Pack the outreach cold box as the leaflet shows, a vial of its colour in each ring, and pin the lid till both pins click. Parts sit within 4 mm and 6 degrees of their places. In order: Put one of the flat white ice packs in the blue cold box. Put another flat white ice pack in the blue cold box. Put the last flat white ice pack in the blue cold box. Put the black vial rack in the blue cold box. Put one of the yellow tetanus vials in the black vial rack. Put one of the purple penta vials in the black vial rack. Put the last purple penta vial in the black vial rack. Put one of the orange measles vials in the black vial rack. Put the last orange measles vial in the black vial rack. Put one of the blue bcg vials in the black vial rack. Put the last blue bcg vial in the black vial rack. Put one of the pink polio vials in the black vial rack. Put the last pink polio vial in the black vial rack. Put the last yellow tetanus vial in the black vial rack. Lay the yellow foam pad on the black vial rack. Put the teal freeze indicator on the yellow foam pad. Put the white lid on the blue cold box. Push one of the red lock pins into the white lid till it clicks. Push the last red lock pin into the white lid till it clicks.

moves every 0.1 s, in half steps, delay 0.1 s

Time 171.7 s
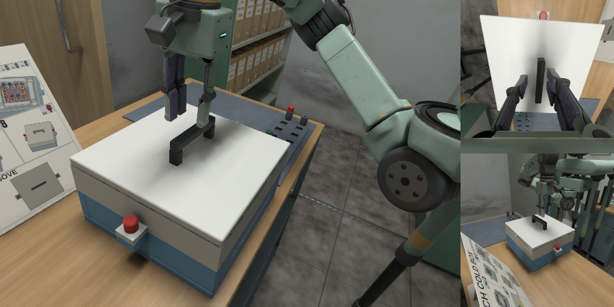C536 R494551351500600499411500545036e554523411

R567502610501538498500
R565506610501538498500
R566510612501540498500
R565512610501540498500e621500516
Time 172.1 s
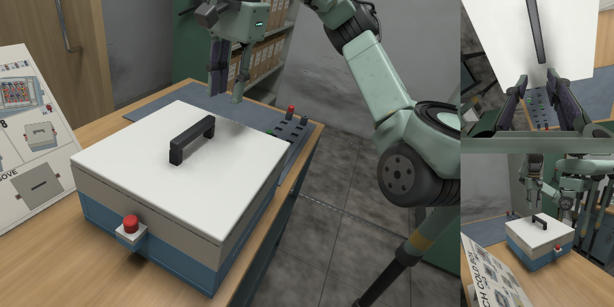C536 R509551374499600499426500567036e577527422

R566516612501540498500e624498506
R567520610502538499500e610514504
R565526610501538498500e609506492
R565532608501540498500e605502484
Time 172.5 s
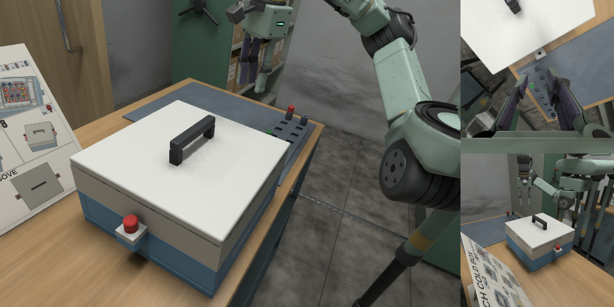C536 R523554397499600500448500586036e602529424

R566532606502538499500e590512486
R561536600502536501500
R561542602500536500500e573508479
R561544602500534500500e566500474
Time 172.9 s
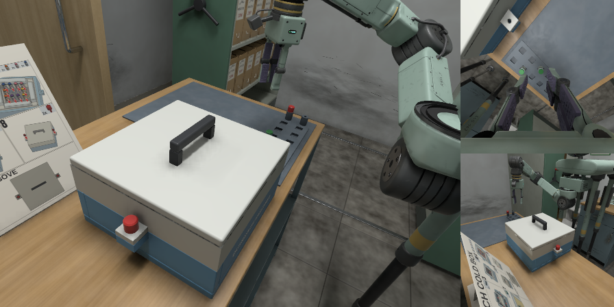C536 R539563423500600499478501597036e626532420

R559546600502532499500
R556552599502530499500
R556554599502528501500
R557558599502526501500
